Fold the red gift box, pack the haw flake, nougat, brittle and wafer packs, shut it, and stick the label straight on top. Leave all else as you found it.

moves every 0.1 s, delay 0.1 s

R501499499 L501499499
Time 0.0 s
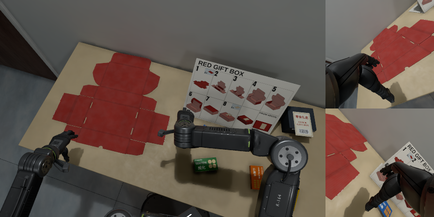C567 R519714321500600500515500599081t513490603i518589604m503589605r489590602l476588586e590658279 L411716297500600500485500401081t513510603i518411604m503411605r489410602l476412586e400671201

R501498499 L501497499
R501493499e499494500 L501493499e500494501
R501486499e499487500 L501486499e500486500
R501478499e499479500 L501478499e500480500
R501471498e500475500 L501471498e500476500
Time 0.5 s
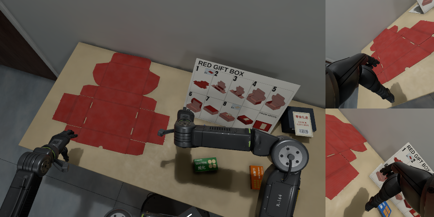C567 R519711321500600500515500599081t513490603i518589604m503589605r489590602l476588586e590654279 L411713298500600500485500401081t513510603i518411604m503411605r489410602l476412586e400667201

R501468498e500473500 L501468499e500475500
R501470499e499473500 L500470499e500474501
R500473499e499474500 L500472499e500475501
R500475499e499475500 L501475499e500475500
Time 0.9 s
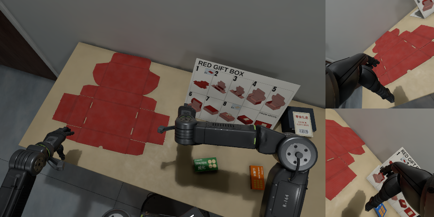C567 R520701321500600500515500599081t513490603i518589604m503589605r489590602l476588586e590645279 L411703297500600500485500401081t513510603i518411604m503411605r489410602l476412586e400658201

R500476499e499476501 L501476499e500476500
R501475499e500476501 L501475499e500475500
R501474499e500475501 L501473499e500475500
R501473499e500474500 L501473499e500474500
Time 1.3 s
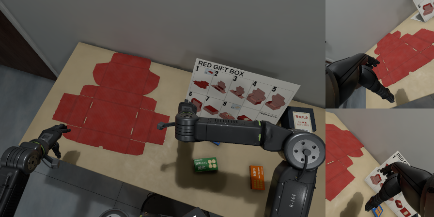C567 R519692321500600500515500599081t513490603i518589604m503589605r489590602l476588586e590637279 L411695297500600500485500401081t513510603i518411604m503411605r489410602l476412586e400650201

R501474499e499474500 L501473499e500475500
R501475499e499475500 L501475498e500476500
R501476498e499476501 L501476498e499476500
R501474498e500475501 L501474499e499475500
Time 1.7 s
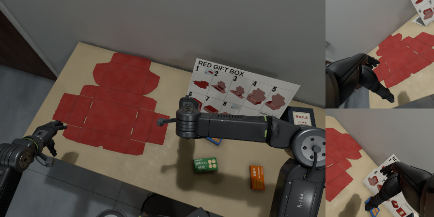C567 R519684321500600500515500599081t513490603i518589604m503589605r489590602l476588586e590628279 L411686297500600500485500401081t513510603i518411604m503411605r489410602l476412586e400641200

R501474498e500474501 L501473499e499473501
R501476499e499474501 L501475499e500472501
R501482499e499478502 L501481499e500476501
R501489499 Le500485501
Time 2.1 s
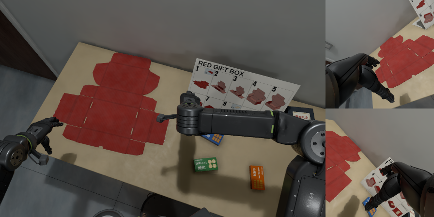C567 R519675321500600500515500599081t513490603i518589604m503589605r489590602l476588586e590619279 L411677297500600500485500401081t513510603i518411604m503411605r489410602l476412586e400632201

hold
hold
hold
L501498498
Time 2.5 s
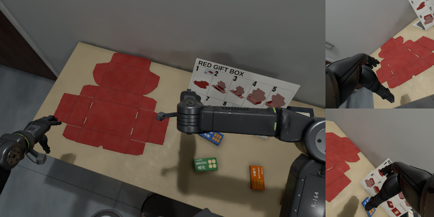C567 R519674321500600500515500599081t513490603i518589604m503589605r489590602l476588586e590618279 L411676298500600500485500401081t513510603i518411604m503411605r489410602l476412586e400631201

hold
hold
B500501500
B500505499
B501512499
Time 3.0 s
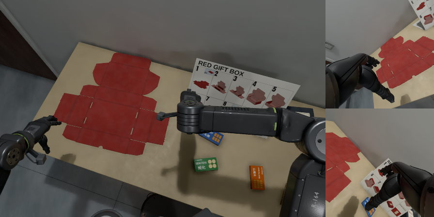C567 R519674321500600500515500599081t513490603i518589604m503589605r489590602l476588586e589618279 L411676297500600500485500401081t513510603i518411604m503411605r489410602l476412586e399631201

B502520498
B503528497
B503535496
B503541495
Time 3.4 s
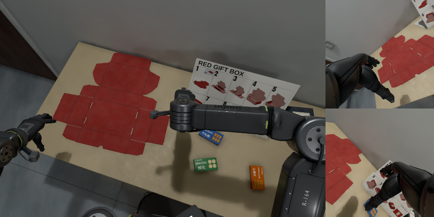C567 R512674323500600500516500599081t513490603i518589604m503589605r489590602l476588586e579618281 L403676300500600500484500401081t513510603i518411604m503411605r489410602l476412586e388631204

B504546495
B505551494
L500499499 B505555494
B505559493
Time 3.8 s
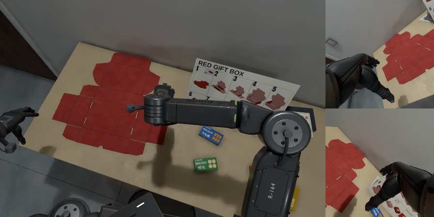C567 R494674328500600500517500598081t513490603i518589604m503589605r489590602l476588586e560618285 L385676307500600500483500402081t513510603i518411604m503411605r489410602l476412586e368631212

B505562493
B506563493
B506564493
B506563493
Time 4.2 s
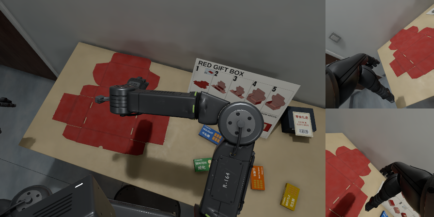C567 R471674335500600500519500598081t513490603i518589604m503589605r489590602l476588586e536618291 L362676316500600500481500402081t513510603i518411604m503411605r489410602l476412586e343631221

B505562492
B505560493
B505557493
B505553494
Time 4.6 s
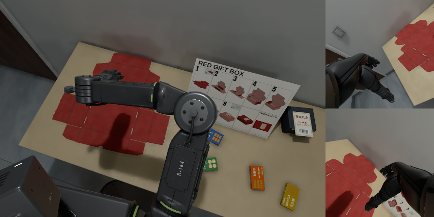C567 R449674342500600500521500598081t513490603i518589604m503589605r489590602l476588586e514618296 L339676325500600500478500402081t513510603i518411604m503411605r489410602l476412586e319631231

B505549495
B504543495
B503537496
B502530496
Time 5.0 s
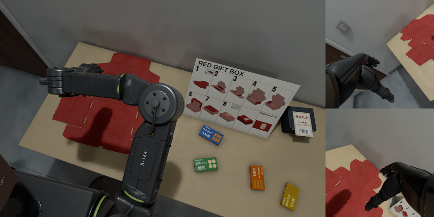C567 R432674348500600500523500597081t513490603i518589604m503589605r489590602l476588586e498618301 L322676333500600500477500403081t513510603i518411604m503411605r489410602l476412586e302631238

B502523497
B502516498
B501509499
hold
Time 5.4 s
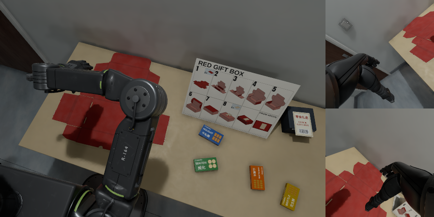C567 R424674351500600500524500597081t513490603i518589604m503589605r489590602l476588586e491618303 L314676337500600500476500403081t513510603i518411604m503411605r489410602l476412586e295631241

hold
hold
hold
hold
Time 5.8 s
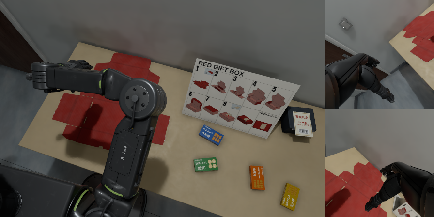C567 R425674351500600500524500597081t513490603i518589604m503589605r489590602l476588586e491618303 L315676337500600500476500403081t513510603i518411604m503411605r489410602l476412586e295631241

hold
hold
hold
hold
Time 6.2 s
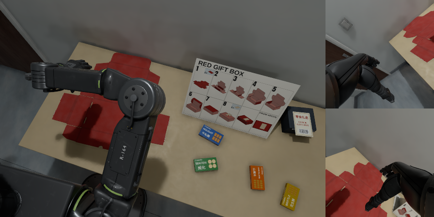C567 R424674351500600500524500597081t513490603i518589604m503589605r489590602l476588586e491618303 L314676337500600500476500403081t513510603i518411604m503411605r489410602l476412586e295631241

Li499500500m500507500r500502500
Li497500500m500525495r500521501l501508504
Li496500500m501545478r501546487l503534504
Li496500500m502544461r502551465l506553486
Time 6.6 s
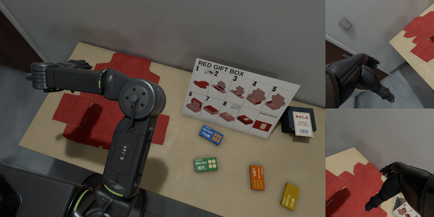C567 R424674351500600500524500597081t513490603i518589604m503589605r489590602l476588586e491618303 L314676337500600500476500403079t513510603i516411604m503427603r489422603l477417588e295631241

Lm501527463r502534454l505544465
Lm501509479r501512467l503522463
Lm501501493l500504477
Lm500500498r500500496l500500493
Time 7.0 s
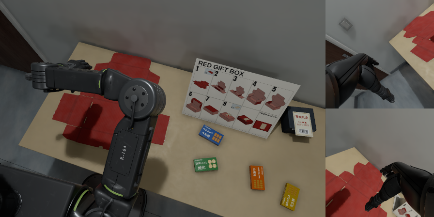C567 R424674351500600500524500597081t513490603i518589604m503589605r489590602l476588586e491618303 L315676337500600500476500403060t513511603i513412604m505463564r491466558l482468556e295631241

hold
R499502497499500502500 Ll501500498
R497506493495501505500
R493513488490503510500e503506502
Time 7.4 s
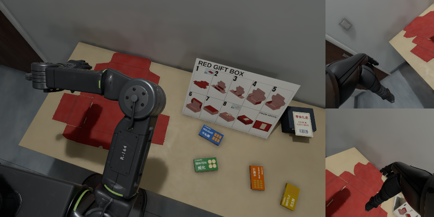C567 R424675350498600498524502597081t513490603i518589604m503589605r489590602l476588586e491619303 L314676337500600500476500403060t513511603i513412604m505463563r491466556l482468551e295631241

R488519482484505516500e505509503
R482523475478508523500e507512503 Ll500499499
R477524469472511529500e511518504
R471521464466516534500e513522504
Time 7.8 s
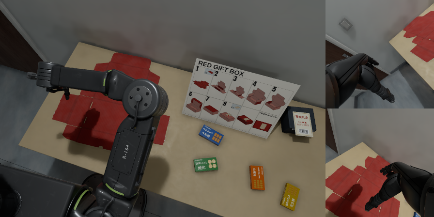C567 R417682342474594477528530591081t513490603i518589604m503590605r489590602l476588586e493623304 L314676337500600500476500403060t513511603i513412604m505463563r491466556l482467550e295631241

R466515462461521539500e515526504
R461505464455527543500e516530503
R460493471450533546500e518533502
R463481484445540547500e519536501
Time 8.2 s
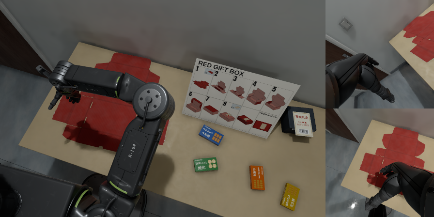C567 R403684330428551454522581555081t513490603i518589604m503590605r489590602l476588586e498632305 L315676337500600500476500403060t513511603i513412604m505463563r491466556l482467550e295631241

R470473502441546546500e521539499
R481472523436552544500e520541497
R496479544432557541500e521543494
R513493561427560538500e521544492
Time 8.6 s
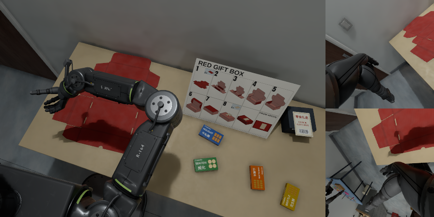C567 R394673336402483495484597483081t513490603i518589604m503590605r489590602l476588586e505644304 L315676337500600500476500403060t513511603i513412604m505463563r491466556l482467550e295631241

R530513570424561534500e521544489
R546539570422561529500e519543487
R558564561420560524500e518542485
R566582546420559521500e518540482
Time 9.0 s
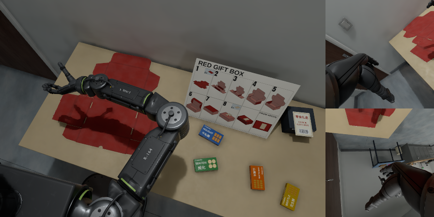C567 R407682362437487577427544447081t513490603i518589604m503590605r489590602l476588586e511658301 L315676337500600500476500403060t513511603i513412604m505463563r491466556l482467550e295631241

R569589526419558519500e517540480
R568585504420556519500e518538476
R562578480421552517500e517536474
R553568460425546515500e516533472
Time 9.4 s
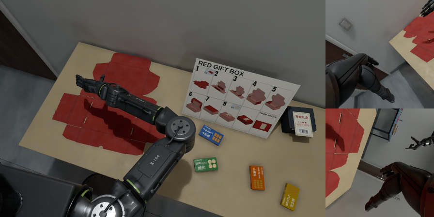C567 R431713368488561579401490493081t513490603i518589604m503590605r489590602l476588586e517671293 L315676337500600500476500403060t513511603i513412604m505463563r491466556l482467550e295631241

R543554448431539512500e514530473
R535539446441531510500e512525474
R531522455454524507500e511521477
R528509467468519504500e509516479
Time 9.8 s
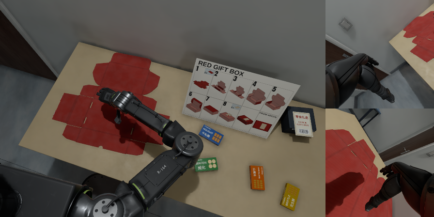C567 R445730349499598521409490541081t513490603i518589604m503590605r489590602l476588586e522680284 L315676337500600500476500403060t513511603i513412604m505463563r491466556l482467550e295630241

R525502479479514501500e507513484
R519499487487510500500e504508488
R512499492492506499500e502505493
R506499496
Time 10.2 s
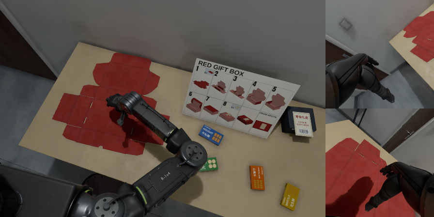C567 R452730343500600501416499554081t513490603i518589604m503590605r489590602l476588586e524683279 L315676337500600500476500403060t513511603i513412604m505463563r491466556l482467550e295631241

hold
R501500499500500500500
hold
R501499499
Rt500501500i500499500m500499500r500499500l500499500 Lt500499500i500501500
R501500499t500504501i500495501m500495500r500495500l500497502 L505504499501502500500t500494501i500507500
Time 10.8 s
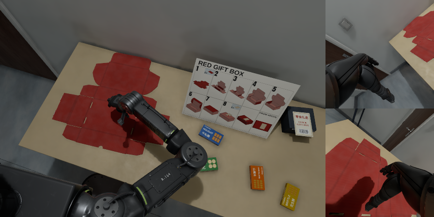C567 R452730343500600500416500555081t513490603i518589604m503590605r489590602l476588586e524684279 L315676337500600500476500403060t513511603i513413604m505463563r491466556l482467550e295630241

R500502499t500504501i500495501 L510512500501504499500t500491499i500512493
R500504499t500508501i500493501m500495500r500495500 L518523501502507499500t500488494i500511490
R500505499i500494500m500495500r500495500l500498501 L525534502503509498500t500487488i500510487
R501506499t500505500i500495500m500495500r500495500l500497502 L531540503503512498500t500489488i500510492
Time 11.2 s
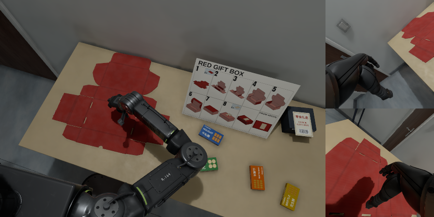C567 R452731343500600500416500555074t513496605i518582606m503584605r490584602l476585587e524684279 L318681337501600501471501404041t513499601i513427597m505463563r491466556l482467550e294632243

R501507499t500504500i500496500m500495500r500495500 L534543503504513498500t501488492i501509496
R501507499t500504500i500495500m500495500r500495500l500497501 L534543503504513498500t500495497i500503499
R501507499t500505500i500495500m500495500r500495500l501496502 L533543502504513498500t500497499i500502500
R501507499t500505500i500496500m500495500r500495500l500495502 L533543502504513498500t500499499
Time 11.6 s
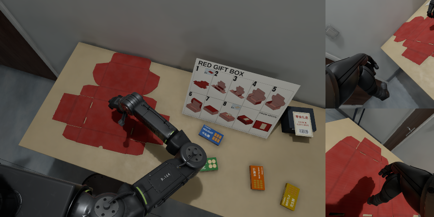C567 R452734343500600500416500555062t513502605i518576605m503578605r490578602l477580590e524685279 L329696339504600505457506410025t513487591i513435592m505463563r491466556l482467550e291635250

R501508499t500504500i500495500m500495500r500495500l500494502 L533543502504513498500t500496499i501505499m500500499r500500499
R501508499t500504500i500495500m500495500r500495500 L534542501504512498500t500498500i500501500
R501508499t500504500i500495500m500495500r500495500l500494500 L535541499504512497500t500498500i501503499
R501507499t500504500i500495500m500495500r500495500 L537539497504512497500i500498500
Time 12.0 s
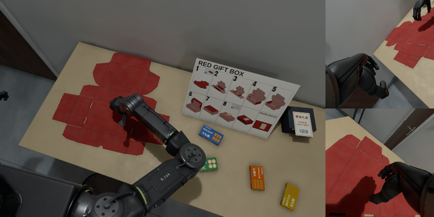C567 R452737343500600500416500555051t513507605i518570605m504572605r490572602l477573592e523686278 L340711340507599509445511417021t513485590i514438591m505463562r492466555l482467550e289639261

R500507498t500504500i500495500m500495500r500495500l500497500 L539537494504512497500
R500507498t500504500i500495500m500495500r500495500l500495500 L541535492504511497500t500501500
R501507498t500504500i500495500m500495500r500495500l500495500 L543533489504510497500t500501500
R501507499t500504500i500495500m500495500r500495500 L545529486504510496500
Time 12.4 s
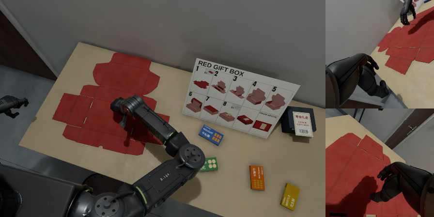C567 R452739343500600500416500555041t513511605i517564605m504566605r490566602l477567592e523687278 L354724339512599512435517426022t513484590i514437591m505463562r492466555l482467550e289648272

R501507499t500504500i500495500m500495500r500495500l500496500 L547526483505509496500
R500507499t500504500i500495500m500495500r500495500l500495500 L547522480505508496500
R500507499t500505500i500495500m500495500r500495500l500495500 L547519478504507496500
R500507499t500505500i500495500m500495500r500495500l500495500 L547516476504506496500e513515541
